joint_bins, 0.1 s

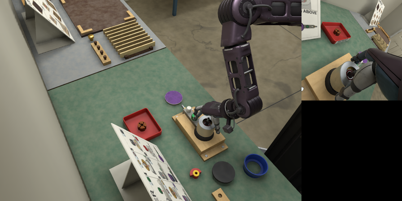R joints 104 23 -143 112 70 -76 163, 448 -189 101, 0 0 -100, 33 -94 0, 81, tips 13 -8 104, 20 85 106, 5 87 105, -9 34 51, -18 33 46. Torso joints 798. Base. Camera 871 156 861, -31 -55 -78, -87 49 0

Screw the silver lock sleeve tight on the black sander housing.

128 143 127 139 95 136 100 255 128 128 128 128 128 128 128 128 128 128 128 129 128 128 129 128 128 128 128
